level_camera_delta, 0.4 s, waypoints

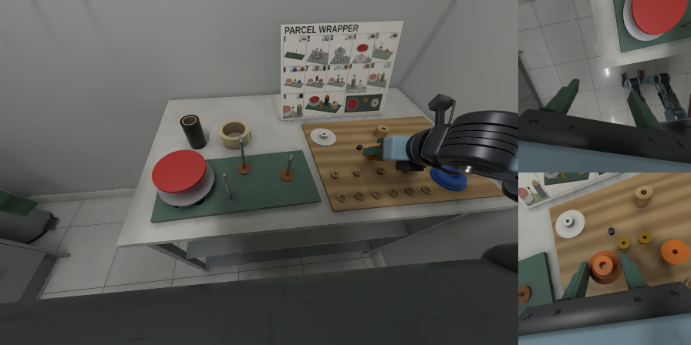R 315 337 309, 1 78 63, 100 0 -1, 50. L -343 200 106, 3 99 10, 95 0 -31, 80. Base. Head -5 54. Camera 441, 0 81 58, 100 0 0

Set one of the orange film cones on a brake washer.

R357429499500469501492 L500500500500500500500 B500500500
